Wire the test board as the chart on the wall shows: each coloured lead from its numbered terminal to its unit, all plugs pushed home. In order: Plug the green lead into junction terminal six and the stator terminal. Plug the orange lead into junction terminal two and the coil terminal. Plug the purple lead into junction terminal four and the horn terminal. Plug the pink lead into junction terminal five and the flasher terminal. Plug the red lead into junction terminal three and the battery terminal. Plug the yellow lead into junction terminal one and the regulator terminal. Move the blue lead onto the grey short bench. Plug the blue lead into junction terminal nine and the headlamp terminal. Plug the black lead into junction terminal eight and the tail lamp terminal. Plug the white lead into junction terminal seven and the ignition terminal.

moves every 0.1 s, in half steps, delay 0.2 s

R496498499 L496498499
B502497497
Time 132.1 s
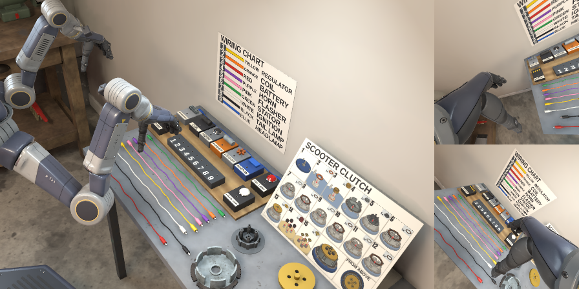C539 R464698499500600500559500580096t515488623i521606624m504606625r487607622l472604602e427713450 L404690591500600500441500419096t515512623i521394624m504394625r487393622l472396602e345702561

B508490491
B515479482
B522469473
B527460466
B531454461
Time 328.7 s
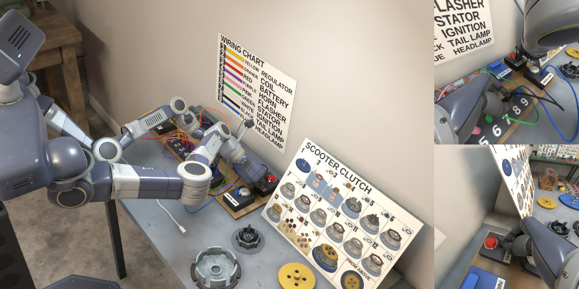C539 R549761527541585533558503419000t511545624i516554626m506543572r490541563l479539558e491702459 L505761544508583445402496479000t515464625i516443626m506455563r489457556l478458551e421728514

R497498501500500500500m500500497r500501498l501501498
hold
Rr500501499 Lt502487496
Rm500500499l500500499
R497498501
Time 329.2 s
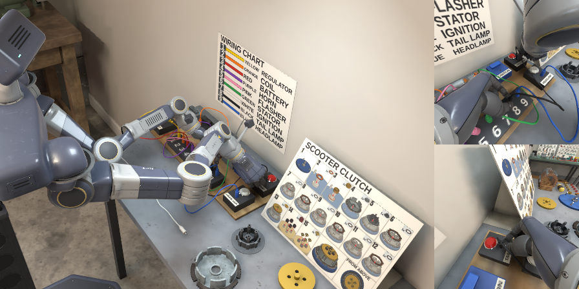C539 R549761527541585533558503419000t511545624i516554626m506544568r490541560l479540554e491702459 L505761544508583445402496479001t514465625i516444626m506455563r489457556l478458551e421727515

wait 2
R497498501
Ri502491497 Li502513496
Rt504503499i501495497m500500501r500500501l500500501 Lt501491497i501509497m500500502r500500502l501501501
Rt504493500i500503499m500500502r500498503l501499502 Lt501498499i500501499m500502506r501503503l501501502
Rt504486500i499508499r500499505l501498503 Lt501504500i500495499m500501507r501502506l501502504
Rt504485501i499509500m500500502r500500504l500499505 Lt501504500i500494499m500501508l501502507
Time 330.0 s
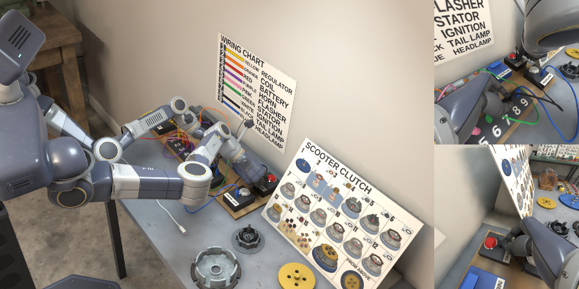C539 R549761527541585533558503419000t511545624i516555626m506544567r490542560l478540554e491702459 L505761544508583445402496479001t514465625i516443626m506455564r489457557l478458552e421727515

Rt503487500m500500502r500501503l500500504 Lt500504500i499494499r500500504
Rt501493500m500500502r500500502 Li499496500m500501504
Rt500498500m500500502 Lt500501500i499499500m500500502r500500502l500500502
Rm500500502r500499501 Lr500500502
Rt500501500m500500502 Lr500500502
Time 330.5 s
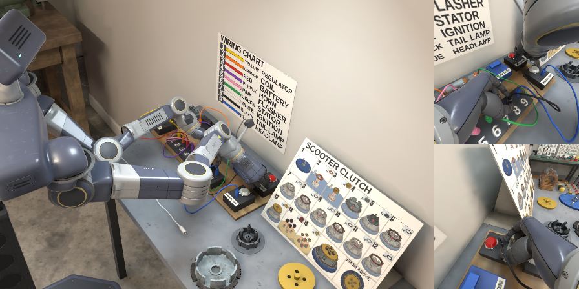C539 R549761527541585533558503419010t515529624i516563626m506544571r490541565l479539559e491702459 L505762544508583445402495479008t515470625i515437625m506457573r490460563l479461559e421727514

Rt500501500m500500502 Lr500500502
Rm500500502
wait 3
R504490506
R509482510501500498500
R506486508
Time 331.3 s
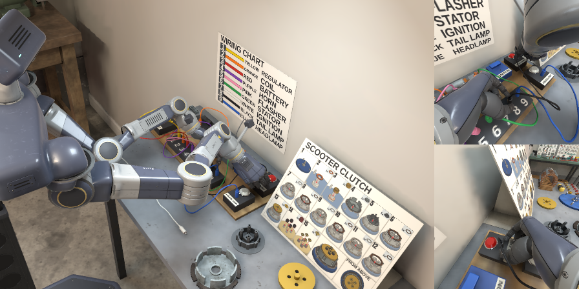C539 R549760527541585533558503419009t515530624i516564626m506544574r490540566l479539560e491702460 L505761544508583445402496479008t515470625i515437625m506457574r490460566l479461560e421727514

hold
hold
hold
R497500497
R495500496
hold
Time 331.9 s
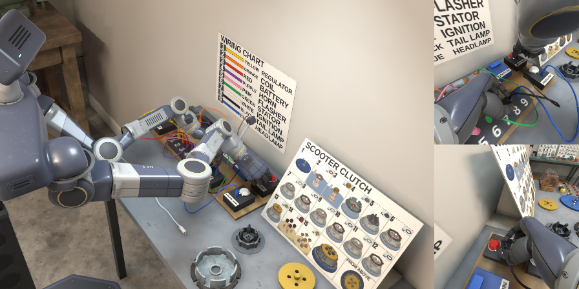C539 R551758528542585533558503419009t515530624i516564626m506544574r490540566l479539560e491701461 L505761544508583445402496479008t515470625i515437625m506457574r490460566l479461560e421727514

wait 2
Rt500502500i500498500
Rt500505500i500494500
hold
Rt500505500i501494500
Rt500505500i501494500
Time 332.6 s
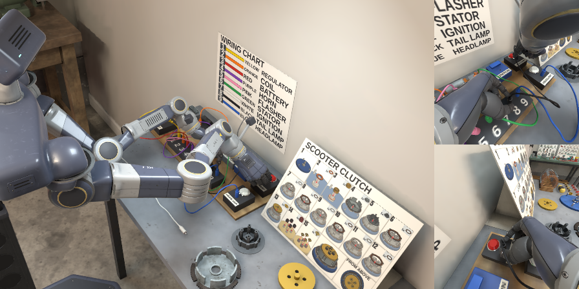C539 R551759528542585533558503419007t515531624i516562626m506544574r490540566l479539560e491701460 L505761544508583445402496479008t515470625i515437625m506457574r490460566l479461560e421727514

Rt500501499i500497499
Rt500507498i501492498m500500499r500500499l500500499
Rt501512497i502487496m500500497r500500497l500500497
Rt501515496i502485495l501500497
Rm500500497r500500497
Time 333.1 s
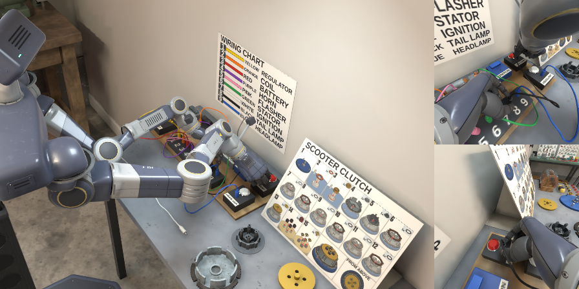C539 R551759528542585533558503419002t515534625i516557626m506544574r490540566l479539559e491701460 L505761544508583445402496479008t515470625i515437625m506457574r490460566l479461560e421727514

Rm500500497r500500497l501501498
Rm500500497l500500498
Rm500500497r500500497l500500498
Rt501515495m500500497r500500497l500500498
R496500499t502522492i504479491m500500497l500501498
R494500498t503526489i505474488m500500497r500501498l500501498
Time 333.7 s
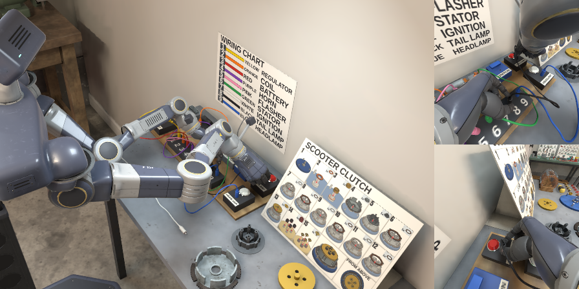C539 R551759528542585533558503419000t515535625i516556626m506544568r490540560l479540554e491701460 L505761544508583445402496479008t515470625i515437625m506457574r490460566l479461560e421727514

R492502497m500500497r500501498l500501498
R494506498
R496512499m500501498r499501498l500501499
R497520497
R496524499
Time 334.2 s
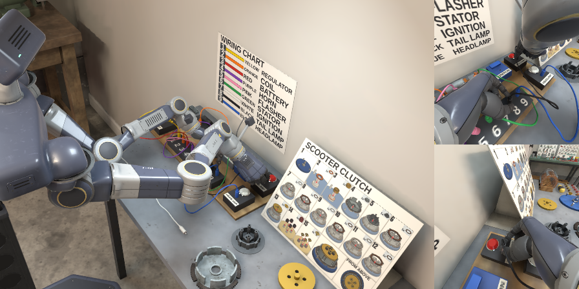C539 R550759528542584533558503419000t516536624i516556626m506544564r491541557l478541552e491702460 L505761544508583445402496479008t515470625i515437625m506457574r490460566l479461560e421727514

R498522499r500502499
R497518501
hold
R497512501
R499504502
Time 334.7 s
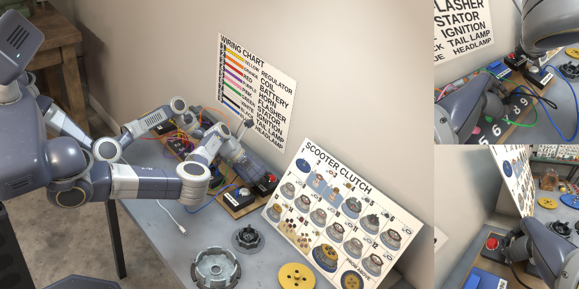C539 R550760527543584533558502419000t517536624i516556626m506545563r490543556l478542551e491703460 L505761544508583445402496479008t515470625i515437625m506457574r490460566l479461560e421727515

R499502502
R497502501
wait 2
Rt502524490i504475488
R497500501t501516494i503484493m500500502r500498502l500500501
Rt500503499i500498498m500499507r500499503l501498505
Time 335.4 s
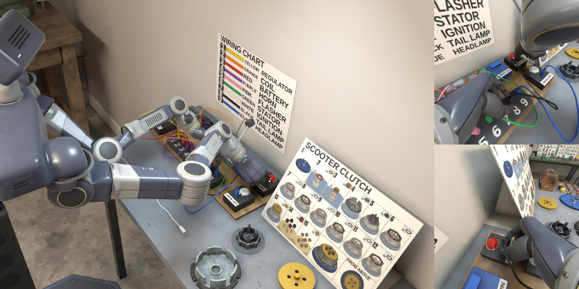C539 R550760528542584533558503419000t516536624i517556626m506545563r490543556l478542551e491703460 L505761544508583445402496479008t515470625i515437625m506457574r490460566l479461560e421727515

Rt499496500i498506499r500499506l501498507
Rt499495500i497506499m500500506r500499505
Rt499495500i498506500m500500502l500499504
Ri499503500m500500502r500500502l500500502
Rt500499500m500500502r500500502
Rr500500502
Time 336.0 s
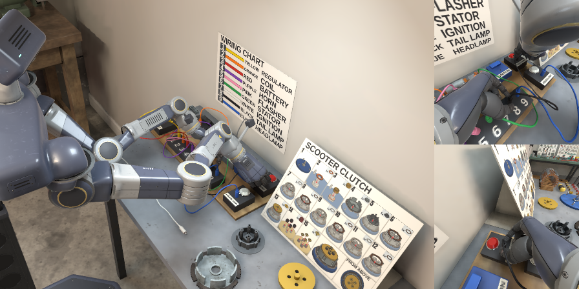C539 R550760528542585533558503419007t515531624i515562625m506544571r490541562l479539558e491703460 L505761544508583445402496479008t515470625i515437625m506457574r490460566l479461560e421727514

R496494499m500500502r500500502 L497496501
R493486496r500500502 L498488506
R489474490i500499500m500499501e506484489 L496474511
R482452483r500499501e510472478 L494454517
R475434481e511466474 L490434524
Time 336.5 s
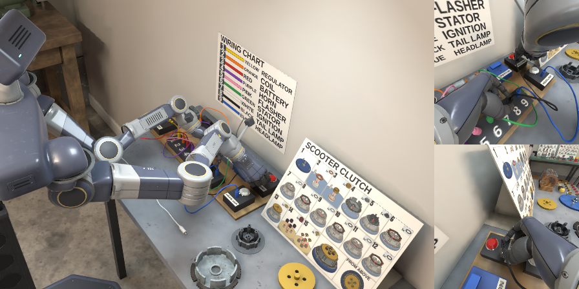C539 R549759527542585533558503419009t515530624i515563625m507544574r490541565l479539559e491702459 L505760545508583445402496479008t515470625i515437625m506457574r490460566l479461560e421727515

R467420478500498500500 L479414531
R465420478496496501500 L467406535
R467438480485490501500 L449410538
R469460485475482500500 L435424537502500501500
R465472484471478499500e502466494 L428444532509500505500e506486506
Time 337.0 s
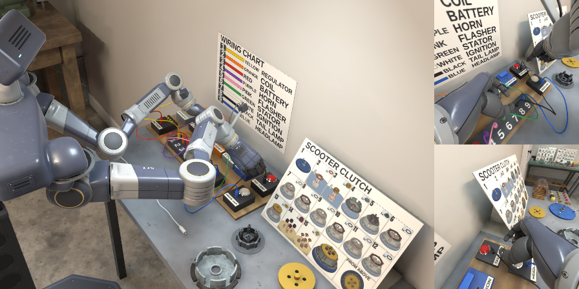C539 R542740521541585532561501420008t515530624i515563625m507543574r490540566l479539559e494693451 L500739552509583445402496479008t515470625i515437625m506457574r490460566l479461560e426721518

R460474480471478499500 L428460526518498508500
R453478476472478497500 L427472522528494512500
R450484474470478496500 L423482522533494513500
R450486474470478496500e499476497 L414488528533494513500
R448492474470480496500e499472497 L411496533533494515500
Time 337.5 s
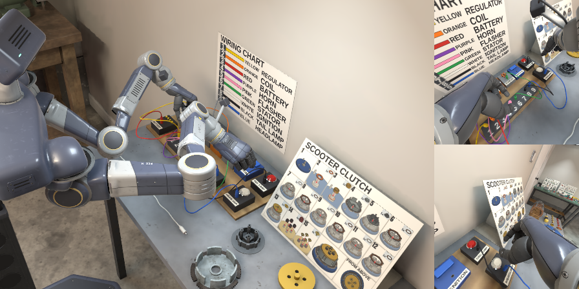C539 R532733515538591516575480437008t515530624i515563625m507543574r490540566l479539559e494685447 L480727561505591460404494474008t515470625i515437625m506457574r490460566l479461560e426719519

R442496472470480496500e497468503 L411500533535494516500
R438500471469482498500e492452510 L412504529535494516500e485528495
R438504471468482500500e487440521 L413508527535492514500e488518475
R440510471468482500500e483438530 L413514527533492513500e484518467
R445514471468484502500e485452533 L413524527535494516500e469536479
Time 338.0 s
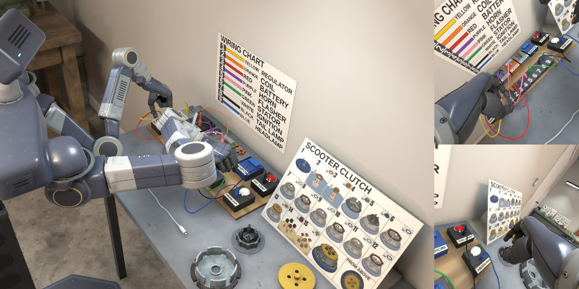C539 R515733506540592495585461464008t515530624i515563625m507543574r490540566l479539559e493672448 L454727571493600494407492464008t515470625i515437625m506457574r490460566l479461560e421728517

R448516472467484504500e490478528 L414532528535494516500e452558492
R451518475467484504500e490486528 L422538524535492516500e437570493
R453520476467484504500e488478536 L432542521535492516500
R457522477466484505500e487486538 L437546512535494514500
R459524478468486508500e493504532 L438550508533492513500
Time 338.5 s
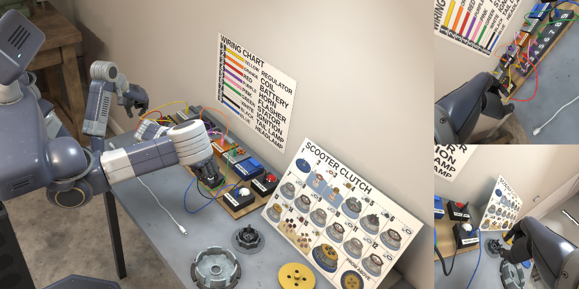C539 R503737498541588476589456488008t515530624i515563625m507543574r490540566l479539559e490665455 L434734578481596521411492455008t515470625i515437625m506457574r490460566l479461560e411739513

R460528480468486508500e495516534 L444554504533492513500
R462532483468484508500 L451556502533492513500
R465536484468484508500 L455560502533492513500
R469538485470484509500 L460564501533492513500
R471540486470484509500 L465566499533492513500
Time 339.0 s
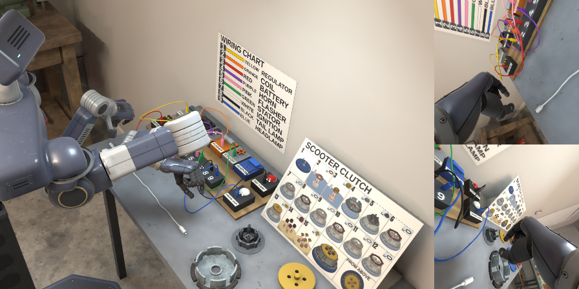C539 R492745492540580455591462515008t515530624i515563625m507543574r490540566l479539559e488665464 L419748581467581548415497447008t515470625i515437625m506457574r490460566l479461560e375760515

R473540487470484509500 L472566497533492513500
R477542486470484509500e490524537 L479560495530494512500
R479544487469484511500 L485550493524494510500
R480544489470482509500 L489542494513496506500
R482544492471482509500 L493534496504498501500
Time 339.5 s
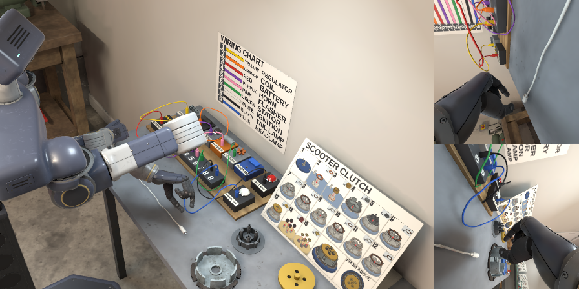C539 R486756488542567440590478538008t515530624i515563625m507543574r490540566l479539559e486673474 L411765581455558568419504442008t515470625i515437625m506457574r490460566l479461560e341759540

R485542493474484508500 L494518498
R487538494479488506500 L496506499500500500500
R489534494489492502500 L499500497
R493530496496496501500e493520515
R497516497
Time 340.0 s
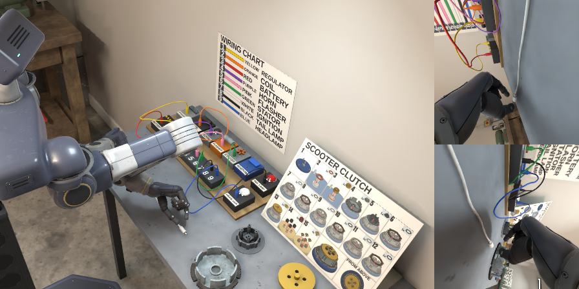C539 R482767485547555431584495554008t515530624i515563625m507543574r490540566l479539559e483683482 L409771581453554569419505441008t515470625i515437625m506457574r490460566l479461560e338758543

R499504497
hold
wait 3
L501500498
R499498497
hold
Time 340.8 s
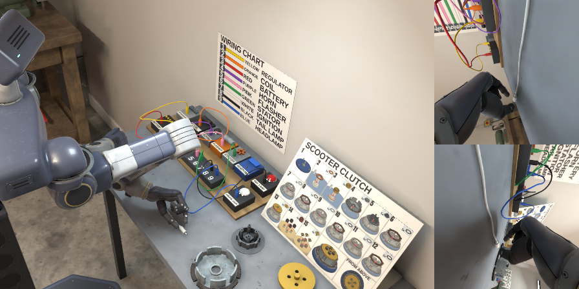C539 R481770485548554431584496555008t515530624i515563625m507543574r490540566l479539559e482686484 L410770580453554569419505441008t515470625i515437625m506457574r490460566l479461560e338758543

hold
L501500498
R499508497500494500500 L502504501
R498516495500490500500 L502510501
R497524497 L502520501
R497526497 L503526499
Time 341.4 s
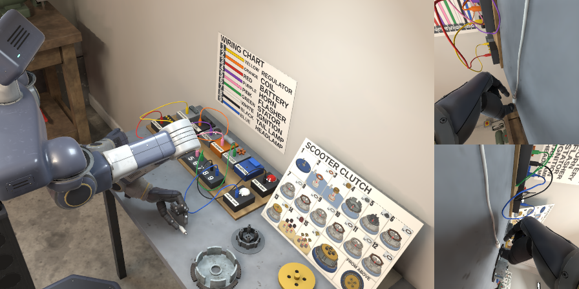C539 R481771485550554432582496557008t515530624i515563625m507543574r490540566l479539559e482686484 L410771581453554569419505441008t515470625i515437625m506457574r490460566l479461560e338758543

R497516497 L501518498500502500500
hold
Rt502500500
Rt503500500 L500504500t503500500i500501500
Rt502503500i500497500 Lt503495500i500504500
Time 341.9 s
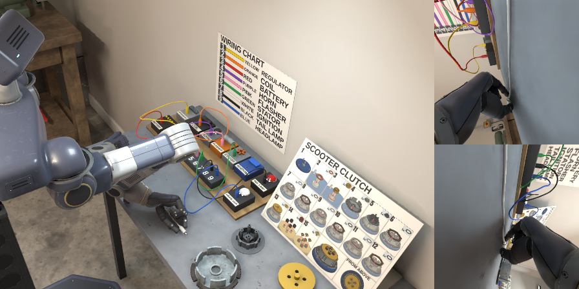C539 R481775484551554433581496558007t513531624i515563625m507543574r490540566l479539559e481690485 L411775581453554570419505442008t513469624i515437625m506457574r490460566l479461560e338758543

Rt502504500i500496500
Li501505500
Rt502504500i501494500 Lt502494500i501506500
Rt502504501i501494500 Lt502494500i501507500
Rt502504500i501493499 Lt502494500i501508500
R499504497501500503500t501505500i501491499 Lt502498500i501506499
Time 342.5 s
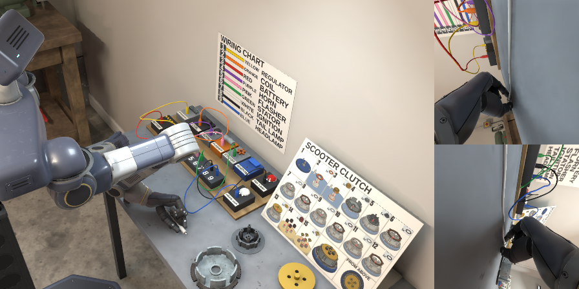C539 R481775484551554433581495559003t513534624i515561626m507543574r490540566l479539559e481690485 L411775581454554570419506442002t513465625i515439626m506457574r490460566l479461560e338758543

Rt502504499i501493498 Lt503493497i502510496m500500499r500500499l500500499
Rt502509497i502488496m500500499r500500498l500500499 Lt503488495i503515494m500500497r500500497l500500497
R499502497t503514495i503483494m500500497r500500497l501500497 L498504499t503485494i503518493l501500497
R500494500t503513495i503484494 L497496497t502488496i503516494m500500497r500500497
R501486504t502511497i503485495m500500497r500500497 L497484497496500501500t502490497i503515495m500500497r500500497l501499498
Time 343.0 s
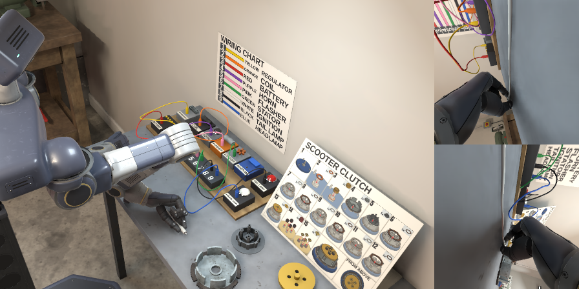C539 R481775484551554434581495559000t514537624i515559627m507543574r490540565l479539559e481690484 L411775581454554570419506442000t514462624i515440626m507456572r490460564l479461558e338758543

R508472509t501509497i502488496m500500497r500500497l500500498 L501466496492502497500t502492498i502512496m500500497l500500498
R513462511t501506499i501493498m500500497l500500498e502458494 L504450495486504491500t501495499i501508498m500500497r500500497l500500498
R521450520t501505498i500494498m500500497r500500497l500500498 L509430492478506484500t501495499i500506498m500500497l500500498e517506480
R526438530r500501498l500501498 L512414489475508481500r499499499
R533434532508498507500t501506498l500501499 L520404486473510480500t501493498m500500499
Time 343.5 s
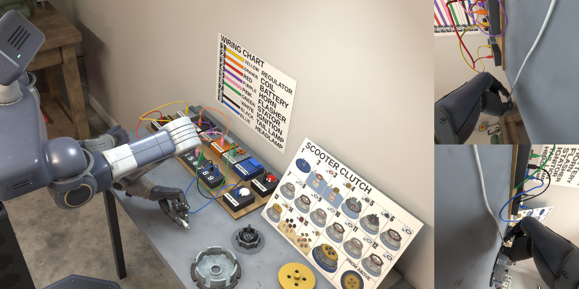C539 R484768487551555434581496559000t514536625i516558626m507544569r490540561l479539555e482684483 L412767580457562566418504443000t514464625i516442626m507456568r491460560l479460555e339759541

R538436532516496514500r500501500 L524402485475510479500t501491497i501507498
R541442535520496517500 L527406482477510480500r500499499l500499500
R542448538519496519500e525462409 L532412481479510482500t501490497i501509497m500500499l500499499
R545448543521498520500e530488400 L540418482479510482500m500499498r500499498
R546448545523498520500e520490410 L551422481479510482500t501490497i502511497r500499498l500499498
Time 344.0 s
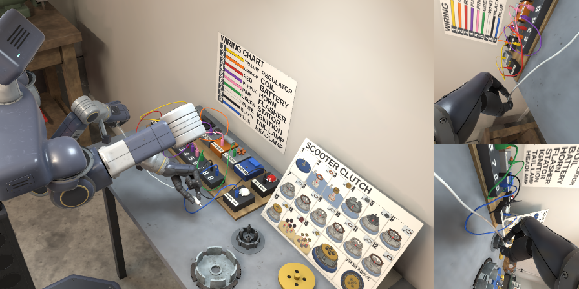C539 R493752497546567442580498560001t514535624i516557626m507544567r490541560l479540554e485664471 L419742576477583551414507450000t514464624i516441626m507456567r490459559l479460554e363762521

R545450547525496521500l500500501e515502419 L561426481478512484500t501492497i501509497m500499498r500499498
R548452552525494521500t501508498e511508430 L570434480474514483500t501494498i501506498m500500499e627408474
R551458555525496521500t501509498i501493498e507508449 L579444478472512484500m500501501r500500501l501501501e603396463
R553468556525496521500t501508498e505512466 L587456475470512488500m500501502r500501502l501501502e581392456
R553478556526496522500i501492498r499501499l500500499e506520475 L589468473470514488500m500501503r500501503e557400464
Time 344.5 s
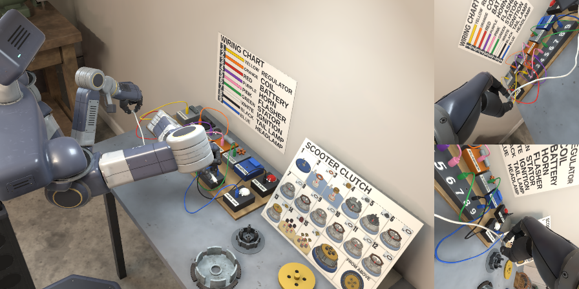C539 R506739511532586459578501563000t514535624i516558626m507544567r490541560l478540555e490663447 L437723570496595532410511457001t514464624i516442626m507455564r490457557l478458552e405742505

R553482556526496522500t502509497i502491497m500501499e508528484 L589478475468514489500e544420483
R552486553525496521500i502490497m500501498r500501498l500500498e509532492 L591490476467512491500e534438501
R548492550525496521500t502510497i502489496m500500497r500501498l500501498e510536497 L590500478467512493500t501492498i501507498e527452507
R544496545525496521500m500500497r500501498 L588510477467512493500t501491498i501508498m500500499r500500499e523460512
R541504541523496520500r500501498l500501498 L581520479464510494500t501490497i501509497m500499498r500499498l500500499e520468515
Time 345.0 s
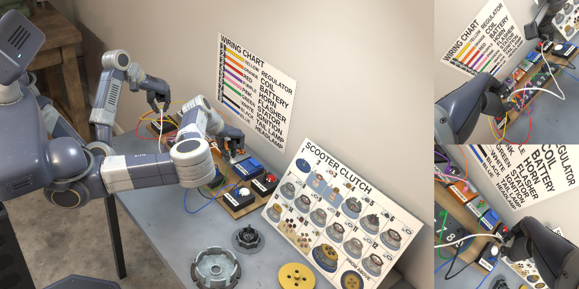C539 R521734527513597481575503566000t514536624i516558626m507545566r490542558l478541553e492668441 L463717562506600502406506466000t514464624i516442626m507456567r490458560l479459554e421718499

R538508538523496520500i501490497 L574528481464508494500t501490497i502510497m500500497l500499498e518472521
R533510534523496520500t502509497i501491497 L568534485466508495500m500500497r500499498
R530512531523496520500t501510497i501490497 L561542489466508495500m500500498r499499498
R526514528525496521500t501507498i501493498 L553546493465508492500m500499498l500500499
R521520524525496521500t501505499i501494499m500500501r500499502l501499502 L547552493467506493500
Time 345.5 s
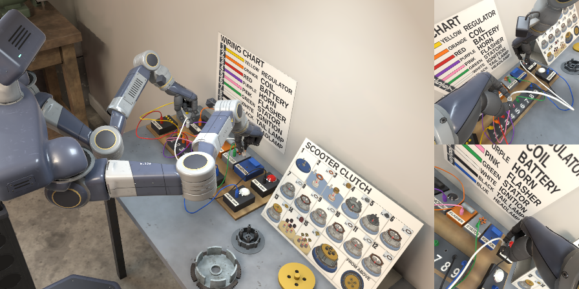C539 R532736539493600502572503569000t514536624i516557626m507544564r490543556l478542551e494680443 L485723555509595469403500474000t514463624i516442626m507456564r490458558l478458552e427708503

R521524520525496521500t502506498i501494498m500500503r500499503 L541560493475504494500
R518530515526496522500t502506499l501499503 L534566495485502495500
R514536509526496524500m500500503r500500502 L525570496492500497500
R509540505524496523500 L516566497
R505542504521498518500 L511560498
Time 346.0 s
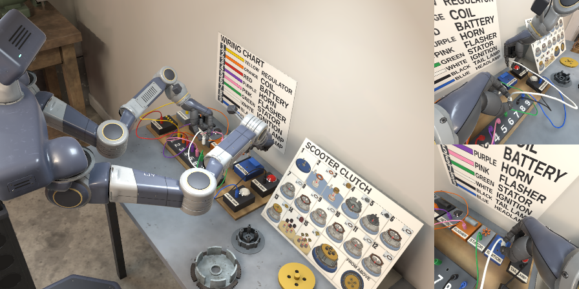C539 R537743545471593525569502573001t514535625i516558626m507544566r490542559l479541553e494696445 L498739552511584447402500480000t514463624i516442626m507455563r489457557l478459551e429709511

R502540505517498512500e489536520 L507552498t501492497i501509497r500500499
R501536504 L501544496t501494498i500506498m500500501r501500500
R499526502502500501500 L499530497m500501503r500501502l501501502
L496514499t501494499m500501504r500501503
Lr500501503l501501503
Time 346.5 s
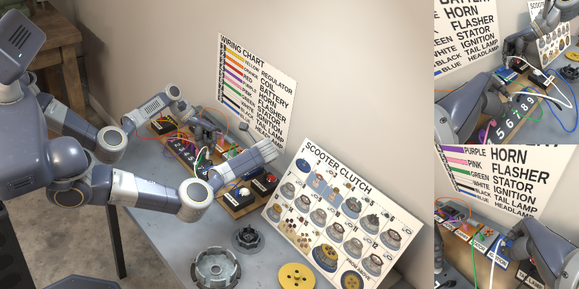C539 R539754547460584536567500574001t514535625i516558626m507544567r490542560l479540554e491708449 L501753551511584447402499479001t514464624i516442626m507455563r490457556l478459551e426716512

R496498499
hold
hold
Rt500507498r500499501l500500501
R493496502 L495498502
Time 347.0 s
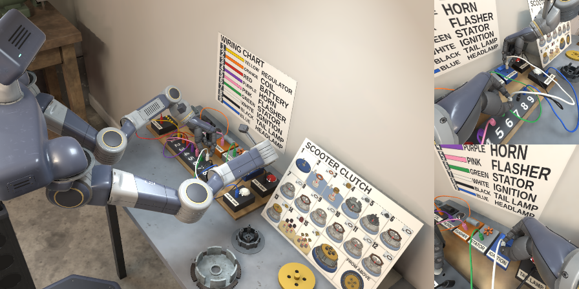C539 R539755547460584537567500574001t514535625i516558626m507544567r490542560l479540554e491709450 L501754551511584447402500479000t515464625i516442626m507456567r490458560l479460554e426717512

hold
hold
L497500501
hold
hold
R493502502496500507500 L497506497496500499500
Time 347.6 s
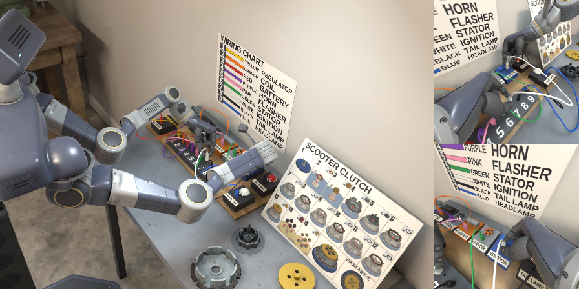C539 R539754547460584537567500574000t514536625i516558626m507544567r490541561l478540555e491709449 L500754551511584447402500479000t515464625i516442626m507456567r490458560l479460554e426717512

R490506503490500511500 L498514495494500500500
R492506504 L498514495
R496504501497500501500 L497508497
R496506499 L496506499
R496506499 L498506499
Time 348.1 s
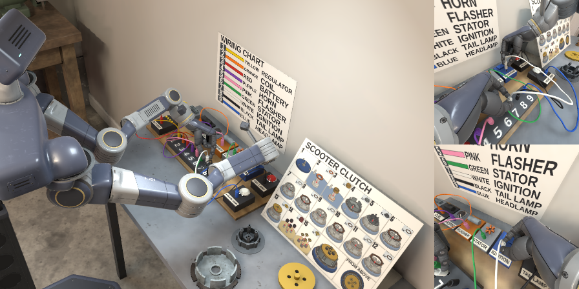C539 R538756547455583533567507574000t514536625i516558626m507544567r490541561l478540555e491707453 L500757550511582444402499479000t515464625i516442626m507456567r490458560l479460554e426718513

R496506501 L498508499
R496506501 L496506501
hold
L498502499
L498502499t500493498i501508498
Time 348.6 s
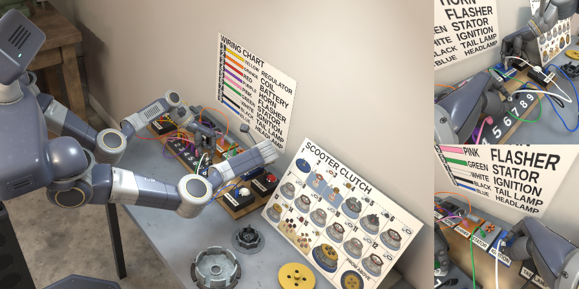C539 R538758547455583533567507574000t514536625i516558626m507544567r490541561l478540555e490709454 L500758550511582445402499479000t515464625i516442626m507456567r490458560l479460554e425719512

R497500501 Lt500492498
Lt500491497i501509497m500500499r500500499l500499499
Lt501490497i502510497m500500498r500499498l500499498
Lt501489497i502511497m500500497r500499497
Ll500499498
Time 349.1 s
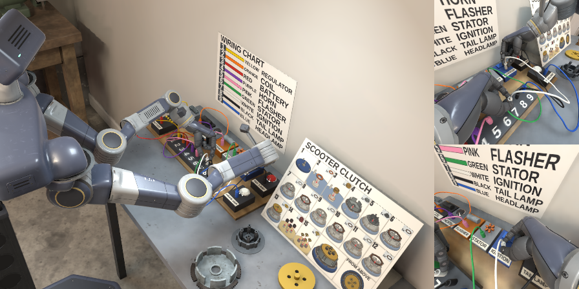C539 R538758547455583533567507574000t514536625i516558626m507544567r490541561l478540555e490709454 L500758550511582444402499479000t515464625i516442626m507456566r490458559l479459554e425719512

Lm500499498r500499498
hold
hold
Rt502507498
Rt502510497i501491498 L496502501t501483494i503517494
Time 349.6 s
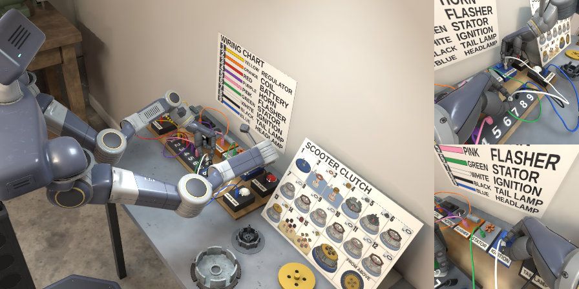C539 R538758547455583533567507574000t514536625i516558626m507544567r490541561l478540555e490709454 L500758550511582445402499479000t516464625i516442626m507455563r490457556l478458551e425719512

R496502499t503513495i502488496m500500498r500501498l500500498 L494504504t502476490i504524489m500500501r500501500
R497508497m500500497r500500497 L494510504t502473489i504526488
R498518495t503515495i503485495l501501498 L495518502m499500500r499500500
R498522495t503518494i503483494m500500497r499501498l501501498 L495524502i504526488m500500499
R498524495t502520493i503481493r499501498 L495526502
R499522497t502522492i503478491l500501498 L496524501
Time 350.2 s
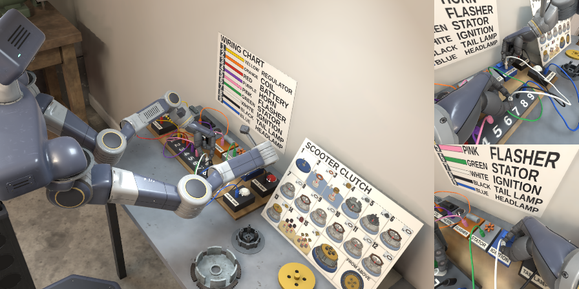C539 R538759547455583533567506574000t515537624i516557626m507545565r490541558l478541553e490709454 L500759550511582444402500479000t516463625i517443626m507455564r490457557l478458551e425720513

R498518499t503523490i503475489r500501499 L496518501
R496510499t503524490i504474488r500501499 L496514501
R496500501 L496504499
R496496501 L497498497
R496496501
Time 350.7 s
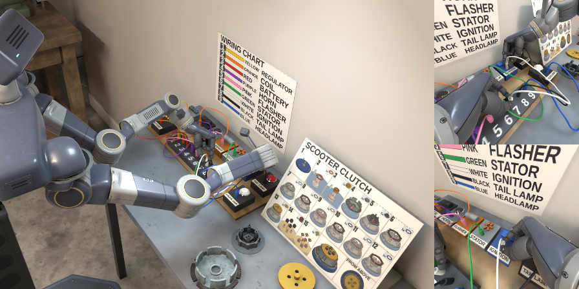C539 R538760547455583534567506574000t515538624i516558626m507544563r490543556l478542551e490710455 L500761551512582444402500479000t517463625i516443626m507455563r489457557l478458551e425720514

hold
Rt503518493i503481492m500501499
Rt502511496i502488496
Lr500500499
R496496501t501506498i501494498 L496498499t501477491i504522490m500500501r501500500
